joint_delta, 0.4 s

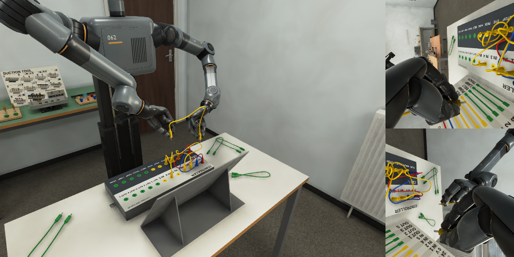R joints 102 59 -123 132 133 8 -103, 428 -6 324, 54 35 -76, -53 85 1, 4, tips 16 34 124, 24 53 125, 6 55 126, -14 42 56. L joints -4 73 -42 110 -45 29 16, 408 174 241, 67 -32 -67, 43 90 0, 5, tips 16 -33 124, 24 -53 125, 6 -55 125, -13 -42 57. Torso joints 901. Base. Camera 1104 -448 763, -68 57 -46, 63 77 2

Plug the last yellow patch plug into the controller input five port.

R380451504439426509491496t501512497i499495498m500494497r500500500 L432525544530524503462495t501487496i499506498m500506497r500500500 B500500500
